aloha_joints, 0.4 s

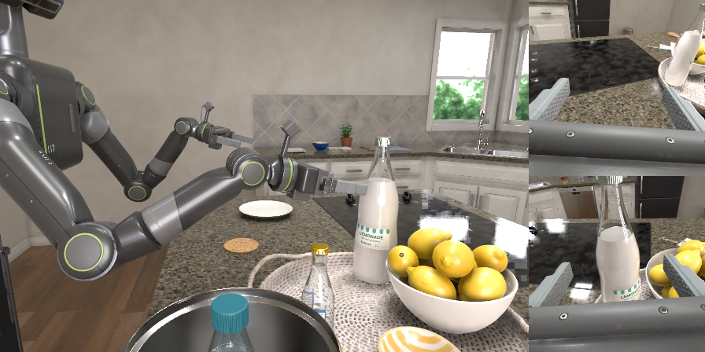R joints 36 20 84 -152 42 -6, 776 -266 1155, 96 20 -21, 20 -98 0, 108. L joints 23 18 122 32 -63 -2, 613 184 1194, 89 -42 -21, -42 -91 0, 110. Torso joints 821. Camera 519 -894 1308, 15 97 -21, 99 -15 0
[0.396, 0.315, 2.131, 0.567, -1.108, -0.038, 1.00, 0.632, 0.352, 1.475, -2.655, 0.728, -0.096, 0.98, 0.821]

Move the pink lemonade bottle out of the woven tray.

[0.393, 0.310, 2.130, 0.566, -1.105, -0.043, 1.00, 0.630, 0.351, 1.477, -2.656, 0.728, -0.095, 0.98, 0.780]
